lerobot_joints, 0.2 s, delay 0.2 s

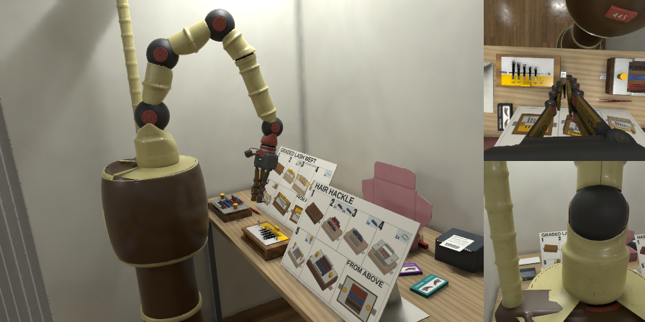R joints 8 18 40 105 -11 34 -15, 394 -82 143, -29 -7 -95, -29 96 2, 9. Torso joints 343. Base. Camera 93 -1473 662, 17 95 -25, 98 -20 -9
{"j1.pos": 8.2, "j2.pos": 17.5, "j3.pos": 40.3, "j4.pos": 104.6, "j5.pos": -11.3, "j6.pos": 34.0, "j7.pos": -14.8, "grip.pos": 7, "t1.pos": 342.8, "forward.pos": 0.0, "left.pos": 0.0, "turn_left.pos": 0.0}

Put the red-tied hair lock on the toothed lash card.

{"j1.pos": 18.5, "j2.pos": 22.0, "j3.pos": 41.9, "j4.pos": 101.0, "j5.pos": -18.0, "j6.pos": 32.0, "j7.pos": -15.0, "grip.pos": 0, "t1.pos": 342.8, "forward.pos": 0.1, "left.pos": 0.2, "turn_left.pos": 0.0}
